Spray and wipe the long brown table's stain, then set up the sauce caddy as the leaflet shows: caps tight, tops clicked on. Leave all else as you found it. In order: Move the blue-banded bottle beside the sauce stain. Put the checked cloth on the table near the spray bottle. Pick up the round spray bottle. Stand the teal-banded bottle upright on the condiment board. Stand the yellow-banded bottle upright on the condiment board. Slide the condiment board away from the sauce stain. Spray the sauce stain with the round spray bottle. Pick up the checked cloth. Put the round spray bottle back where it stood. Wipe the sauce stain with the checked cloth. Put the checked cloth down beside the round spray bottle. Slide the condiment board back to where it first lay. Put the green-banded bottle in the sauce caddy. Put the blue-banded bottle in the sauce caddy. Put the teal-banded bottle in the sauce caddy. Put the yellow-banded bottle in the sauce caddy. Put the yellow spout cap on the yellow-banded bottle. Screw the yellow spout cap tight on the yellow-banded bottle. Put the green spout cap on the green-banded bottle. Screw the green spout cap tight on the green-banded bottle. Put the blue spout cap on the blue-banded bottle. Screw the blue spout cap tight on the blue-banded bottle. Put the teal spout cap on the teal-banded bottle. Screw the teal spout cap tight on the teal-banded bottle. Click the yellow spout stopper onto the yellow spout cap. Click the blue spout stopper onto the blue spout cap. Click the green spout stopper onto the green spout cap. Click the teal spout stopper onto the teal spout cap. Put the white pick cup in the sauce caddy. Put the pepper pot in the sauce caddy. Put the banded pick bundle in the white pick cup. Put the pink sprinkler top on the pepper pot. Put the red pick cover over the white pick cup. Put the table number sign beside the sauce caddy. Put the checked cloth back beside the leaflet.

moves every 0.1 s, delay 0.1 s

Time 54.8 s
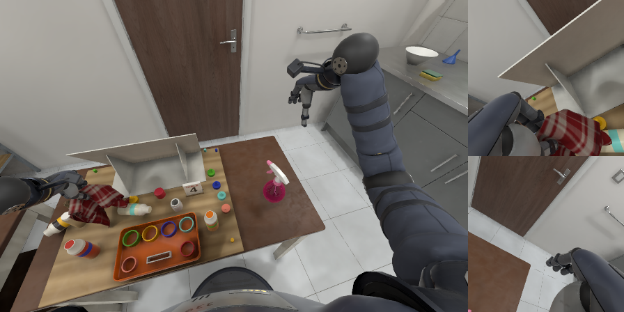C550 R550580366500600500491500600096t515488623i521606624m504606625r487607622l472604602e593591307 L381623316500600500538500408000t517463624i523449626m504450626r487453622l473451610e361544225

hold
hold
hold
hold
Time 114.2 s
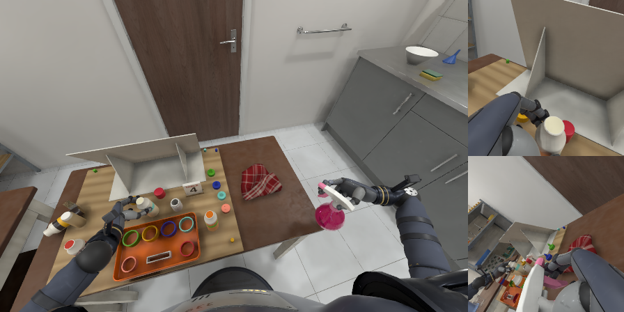C550 R578627314412509453454511588050t515516624i523577625m506585625r490543556l478542551e605617242 L416650319546566560580500440038t514482624i523430625m506428625r490458556l478458551e388603201

hold
hold
hold
hold
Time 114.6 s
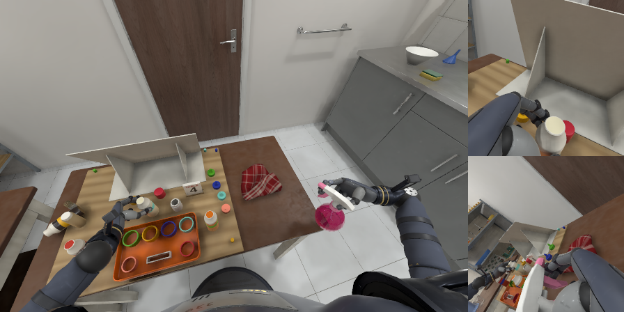C550 R578627314412509453454511588050t515516624i523577625m506586625r490543556l478542551e605617242 L416650319546566560580500440038t514482624i524430625m506428625r490457556l478458551e388603201

hold
hold
hold
hold
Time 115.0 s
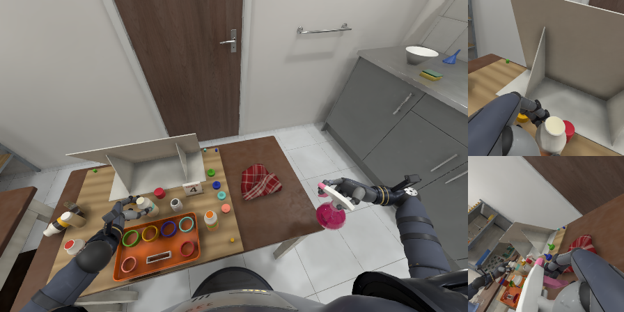C550 R578627314412509453454511588050t515516624i523577625m506586625r490543556l478542551e605617242 L416650319546566560580500440038t514482624i524430625m506428625r490457556l478458551e388603201

hold
hold
hold
hold
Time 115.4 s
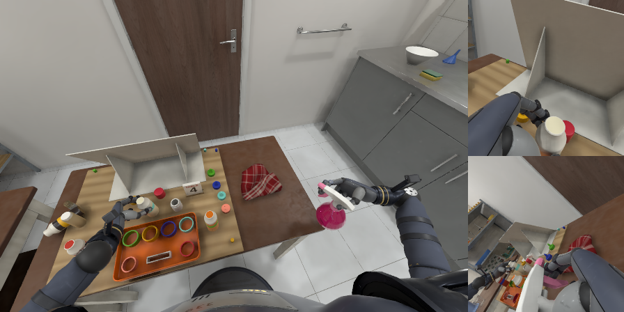C550 R578627314412509453454511588050t515516624i523577625m506585625r490543556l478542551e605617242 L416650319546566560580500440038t514482624i524430625m506428625r490457556l478458551e388603201

hold
Lt504471492m499515494
hold
hold
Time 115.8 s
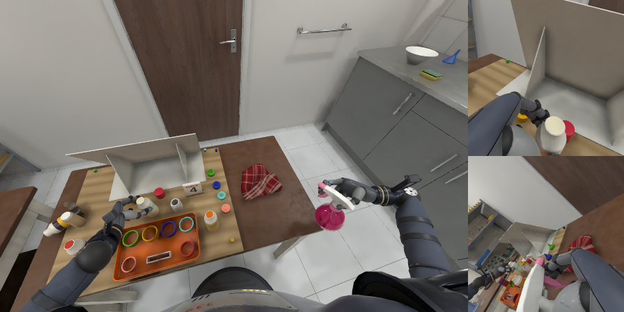C550 R578627314412509453454511588050t515516624i523577625m506586625r490543556l478542551e605617242 L416650319546566560580500440038t515482624i524430625m506428625r490457556l478458551e388603201

hold
hold
hold
hold
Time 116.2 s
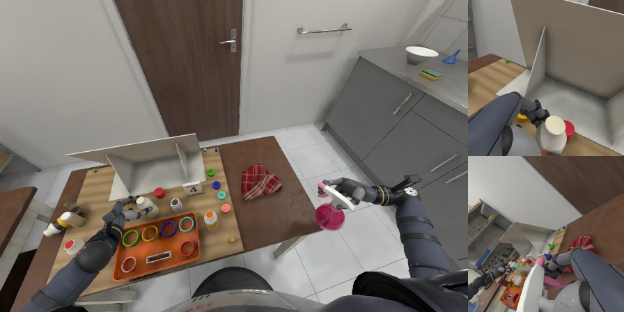C550 R578627314412509453454511588050t515517624i523577625m506586625r490543556l478542551e605617242 L416650319546566560580500440038t516482624i523430625m506429625r490457556l478458551e388603201

hold
hold
hold
hold
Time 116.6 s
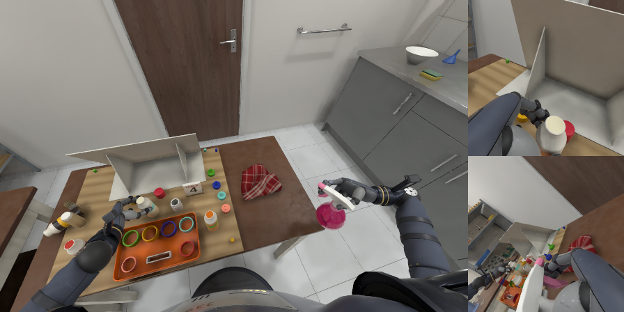C550 R578627314412509453454511588050t515517624i523577625m506585625r490543556l478542551e605617242 L416650319546566560580500440038t516482624i523430625m506429625r490457556l478458551e388603201

hold
hold
hold
Rt501508499i500494499m500497500 L500501501497500500500
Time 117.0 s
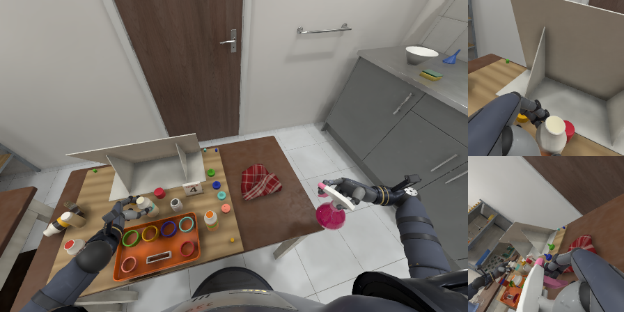C550 R578627314412509453454511588050t515517624i523577625m506585625r490543556l478542551e605617242 L416650319546566560580500440038t516482624i523430625m506429625r490457556l478458551e388603201

L500504502494500501500
L500505502
L500505501498500500500t501478495i499511497m500511496
Lt500492499i500504499m500504499
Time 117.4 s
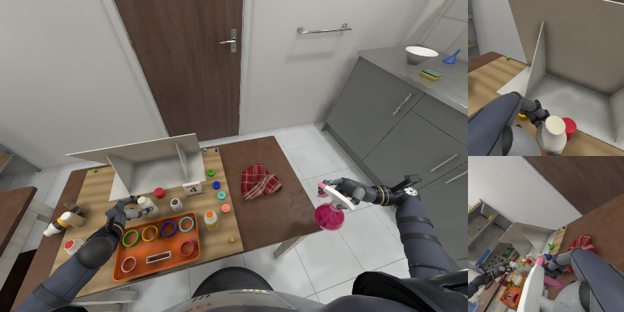C550 R578627314412509453454511588050t515517624i524578625m506585625r490543556l478542551e605617242 L416651320545569557580497440038t516482624i523430625m506429625r490457556l478458551e386603203

Ri499493499 Lt499501500i500499500m500499500
Lt499501500i500497500m500497500
Lt500502499i500496500m500496500
Lt500503499i500495500m500496500
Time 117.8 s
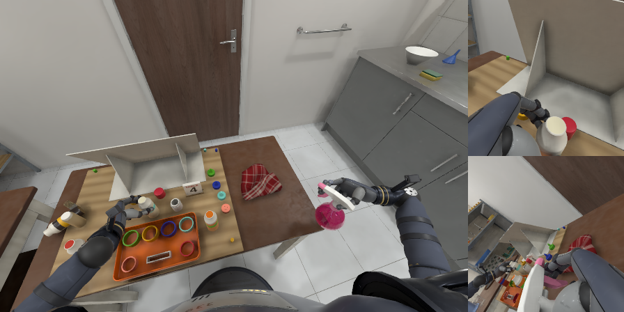C550 R578627315412509453454511588049t514517624i523577625m506585625r490543556l478542551e605617242 L416652320545569556580497440042t516485625i524428625m506427625r490457556l478458551e386603204

Lt499510499i500488500m500489500r500502504l500501501
Lt499511500i500485500m500486500r500501504l500502505
Lt499508501r500502507l500501504
Lt500503501l500501503
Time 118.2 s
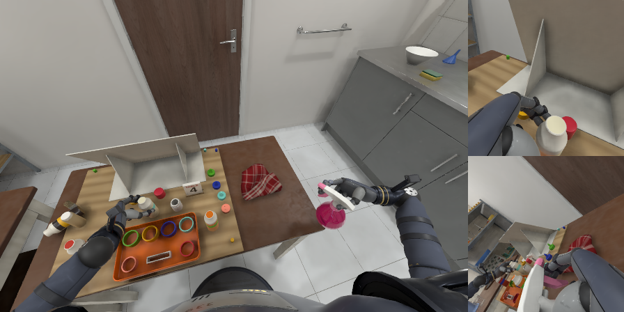C550 R578627315412509453454511588049t514517624i523577625m506585625r490543556l478542551e605617242 L416652320545569556580497440062t515493624i524416625m506416625r490459559l478460553e386603204

Lr500500504l501500502
Lt500499500r500500502
Lm500500501r500500502l500500502
Ll500500502
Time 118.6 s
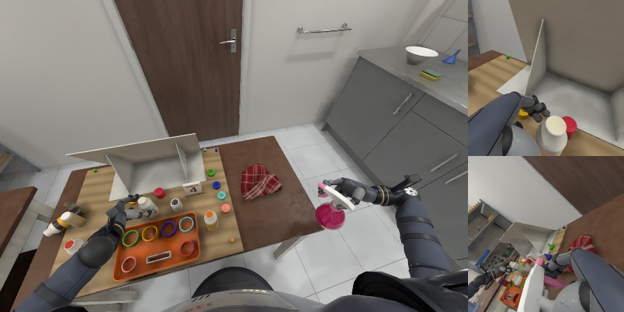C550 R578627314412509453454511588049t514517624i523577625m506585625r490543556l478542551e605617242 L416652320545569556580497440070t515496625i524411625m506411625r490459564l479460557e386603204

Lr500500501
Lr500500501
L499498498l500500501
L493487492
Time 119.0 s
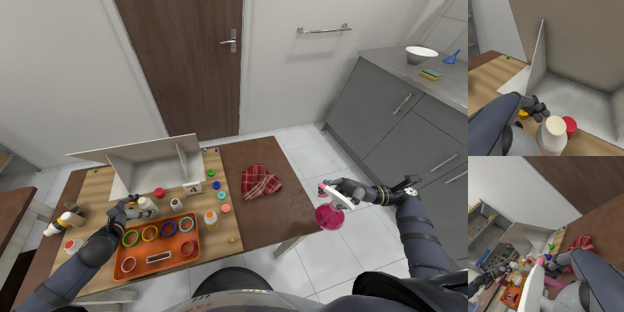C550 R578627314412509453454511588049t514517624i523577625m506585625r490543556l478542551e605617242 L416652320545569556580497440070t515496624i524411625m506411626r490460565l478460558e386603204

L487475485e483470489
L484468483e479461487
L482465485501500501500e482460486
L475466489504501505500e490466482
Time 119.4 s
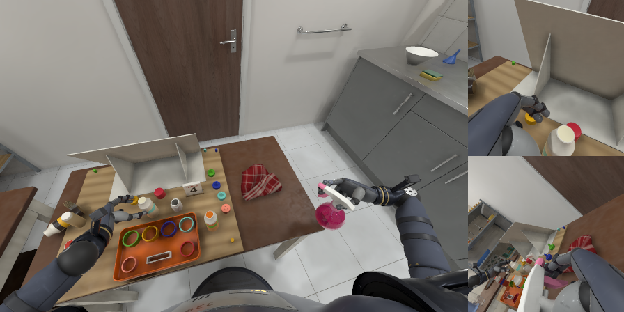C550 R578628314412509453454511588049t514517624i523577625m506585625r490543556l478542551e605617242 L412645316545569556580497440070t515496624i524411625m506411626r490460566l478460559e380592200

L466470493508503511500e501476477
L458481495512504516500e516495471
Rt503507500 L453491495516504520500e530514469
L450497494517504521500e539529472
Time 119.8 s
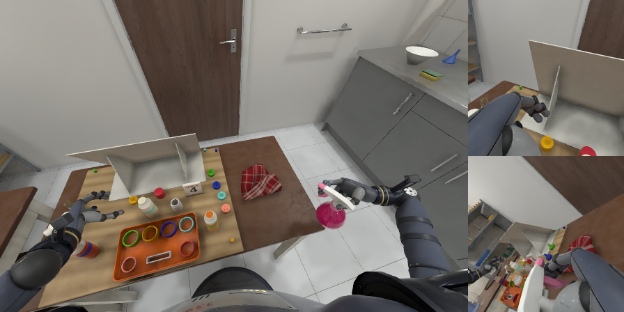C550 R578628314412509453454511588049t514517624i523577625m506585625r490543556l478542551e605617242 L398631311538569562576515437070t515496624i524411625m506411626r490460566l478460559e380582190

L450499493515504519500
L449502491512504514500
L447505491509503509500
Ri500494500 L446508490505502502500
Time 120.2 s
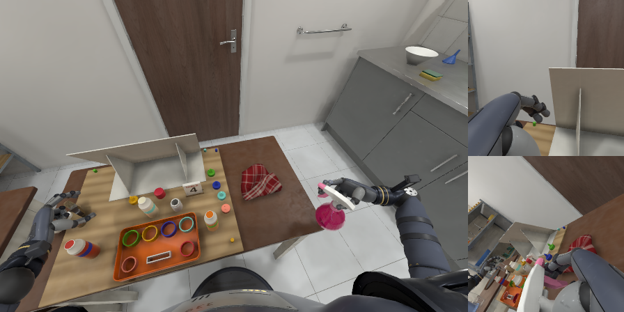C550 R578627315412509453454511588049t515517624i523577625m506585625r490543556l478542551e605617242 L376630309524563574564547439070t515496624i524411625m506411626r490460566l478460559e394594183

L446509490500501495500
L447511489495500488500
L447513488492499483500
Ri500493499 L447515488490499480500e462467522
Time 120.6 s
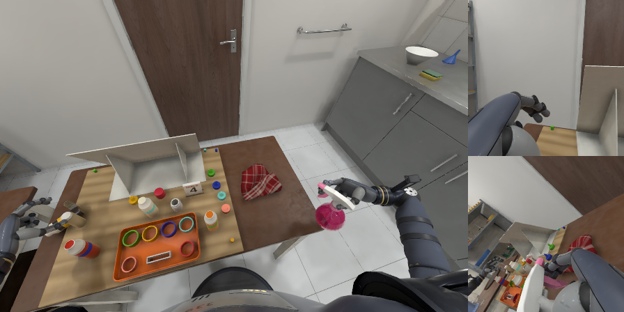C550 R578627314412509453454511588049t515517624i523577626m506585625r490543556l478542551e605617242 L353633305529560574565544438070t515496624i524411625m506411626r490460566l478460559e389593187

L448517488488499478500e463468530
L452520489488499479500
L459525490490498482500i500501500
L473531493493498489500t500495500i500503500m500503499r500500499
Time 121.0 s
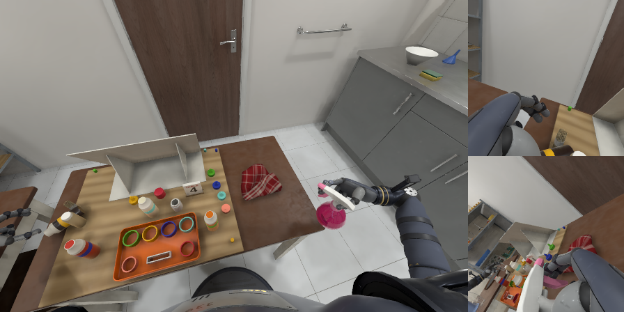C550 R578627315412509453454511588049t515517624i523577626m506585625r490543556l478542551e605617242 L332641299548559565574512434070t515496624i524411625m506411626r490460566l478460559e374581200

Ri500495499 L487534496t500498500i500502500m500502500r500501500
L496524498499500499500t500494500i500504500m500503499r500500499
L500510499499500500500t500501500i500500501m501500500r500500501
Li500499500
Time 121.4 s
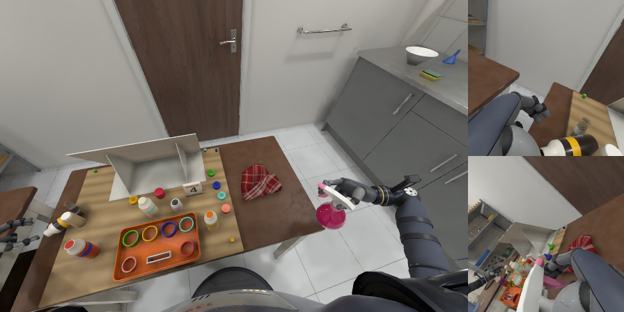C550 R578628314412509453454511588049t515517624i524577625m506585625r490543556l478542551e605617242 L325653297553557562576500435064t515492624i524413625m506413625r490460566l478460559e372586211

hold
Rt501507499i500493500
hold
hold
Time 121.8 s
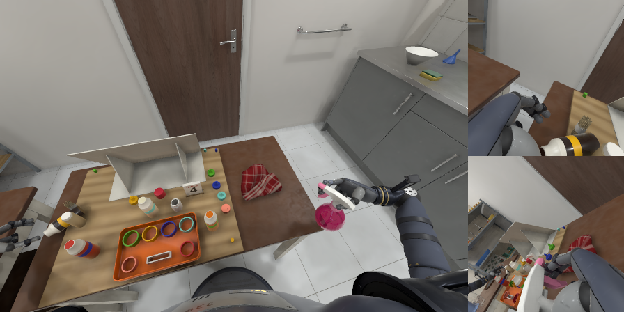C550 R578628314412509453454511588049t515517624i524577625m506585625r490543556l478542551e605617242 L325653297553558562576500435066t515494624i524413625m507413625r490460566l478460559e371586212

hold
hold
Ri500495499
hold
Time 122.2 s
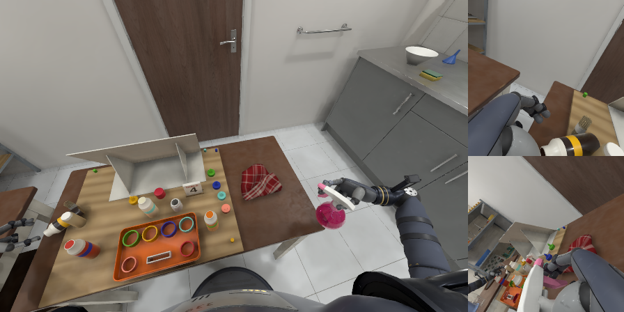C550 R578628314412509453454511588049t515517624i524577626m506585625r490543556l478542551e605617242 L325653297553558562576500435066t515494624i524413625m507413625r490460567l478460559e371586211

hold
hold
hold
hold
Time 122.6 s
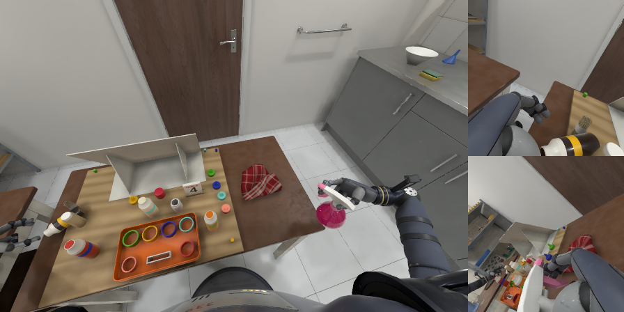C550 R578628314412509453454511588049t515517624i524577626m506585625r490543556l478542551e605617242 L325653297553558562576500435066t515494624i524413625m507413625r490460567l478460559e372586211

hold
hold
hold
hold
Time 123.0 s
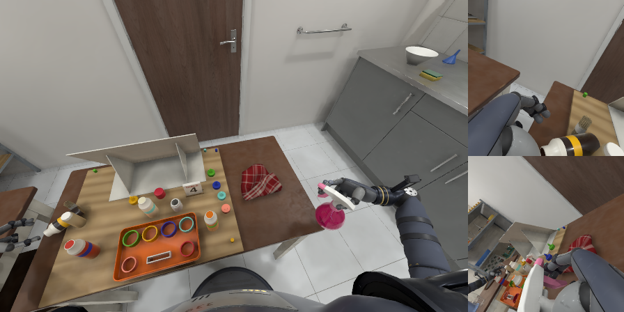C550 R578628314412509453454511588049t515517624i524577626m506585625r490543556l478542551e605617242 L325653297553558562576500435066t515494624i524413625m507413625r490460567l478460559e371586211

hold
Rt503507499i499494499
hold
hold
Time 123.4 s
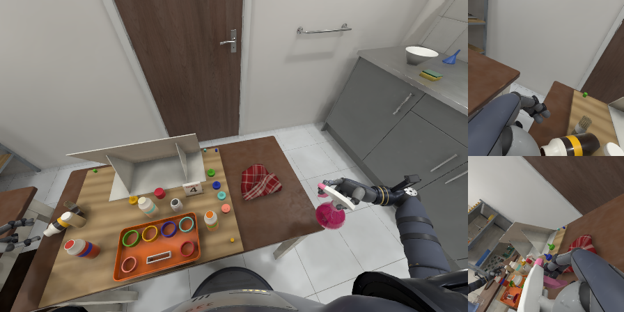C550 R578628314412509453454511588048t515518624i524577626m506585625r490543556l478542551e605617242 L325653297553558562576500435066t515494624i524413625m507413625r490460567l478460559e371586211

hold
hold
hold
hold
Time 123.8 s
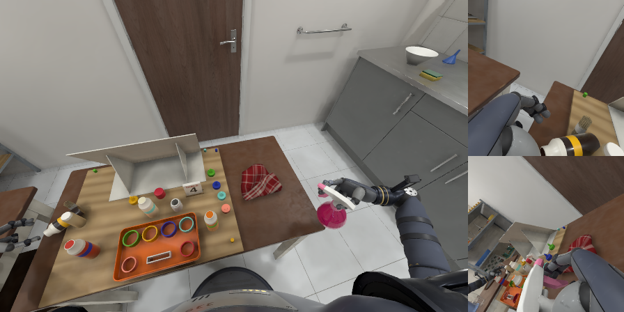C550 R578628314412509453454511588048t516518624i523577625m506585625r490543556l478542551e605617242 L325653297553558562576500435066t515494624i524413625m507413625r490460567l478460559e372586211

hold
hold
R494501502501504501500 L505509506500499500500
R487502504501509503500 L510518512
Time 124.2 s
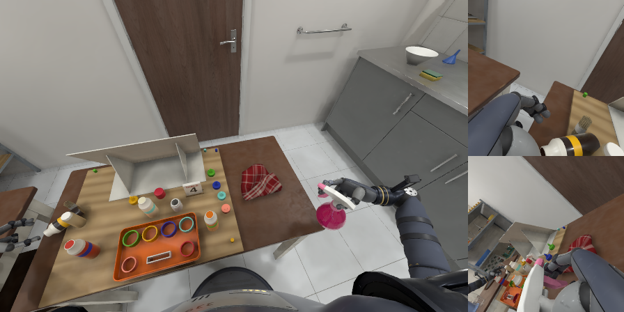C550 R578628314412509453454511588048t516518624i523577625m506585625r490543556l478542551e605617242 L325653297553558562576500435066t515494624i524413625m507413625r490460567l478460559e372586211

R484502505501512504500 L513523514500499500500
R484502506501512503500 L511521513
R485503506501512503500 L510518511500499500500
R485503505501512504500 L508514510t500496500i500505500m499504500
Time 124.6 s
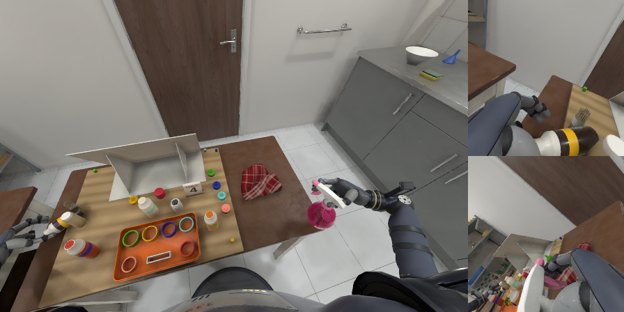C550 R572628317406505467467507594048t516518624i523577625m506585625r490543556l478542551e599621237 L330662303552558562577500436066t515494624i524413625m507413625r490460567l478460559e374593215

R484503505502512504500t501506500 L505508506t500495500m499505500
R483504505502512503500 Li500505500m500505500
R483505505501512503500 Lt500496500i500505500m500505500
R484507505501512504500 L500500499t500496500i500505500m500505500
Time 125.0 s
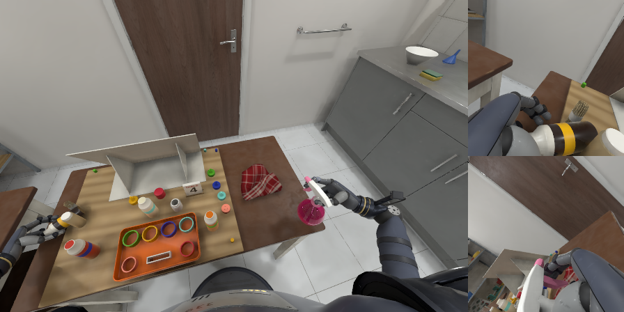C550 R565630320401501484484503599048t515518624i523577625m506585625r490543556l478542551e589625230 L332666305552558563577500436057t515490625i524417625m506418625r490460567l478460559e375596217

R484508505501510503500 Lt500496500i500505500m500505500
R485509505501509502500 Lt500496500i500505500m500505500
R487510505501508502500e486503492 Lt500496500i500505500m500505500
R488510504501507502500e493500491 Lt500496500i500505500m500505500
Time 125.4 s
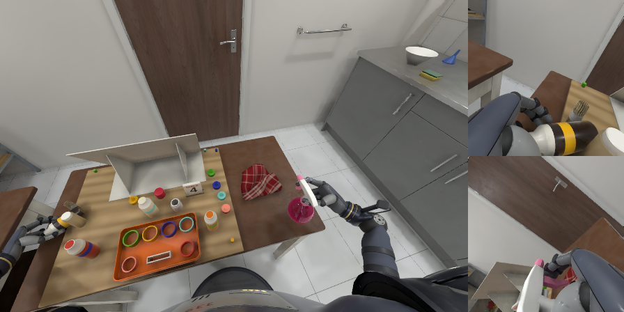C550 R558633323400496499499501600048t515517624i523577625m506585625r490543556l478542551e578628226 L332666305552558563577500436046t515485625i524424625m506424625r490460567l478460559e375596217

R493506502e498499494 Lt500501500i500505500m500505500
R497502501500502501500e499499498 Li500505500m500502500
R500500500e500500499 Lt501489498i499504499m500503499r500500499l501500499
Lt502476495i499507498m500507497r500500497l501500498
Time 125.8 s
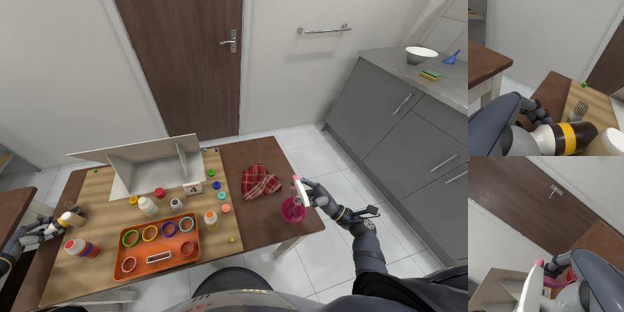C550 R555636325400494506506500600048t515517624i523577625m506585625r490543556l478542551e577628224 L332666305552558563577500436041t515486625i524429626m506429625r490460567l478460559e375596217

Lt502468492i499511497m500512496l501500497
Lt502471493i499513497r500500497
Li498515497m499515495r500500497l500500498
R500500500 Lr500500497l500500498
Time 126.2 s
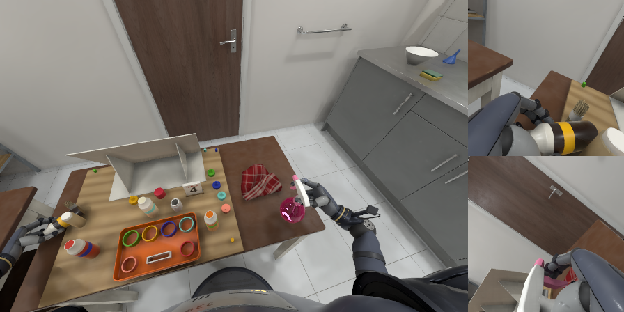C550 R555636325400494506506500600048t515518624i523577625m506585625r490543556l478542551e576628223 L332666305552558563577500436037t515481624i524428625m506428625r490460564l479460557e375596217

R500503500 Lt503471492r500500497l500500498
R500506500
R500507500 Lr500499497l500499498
R500506500
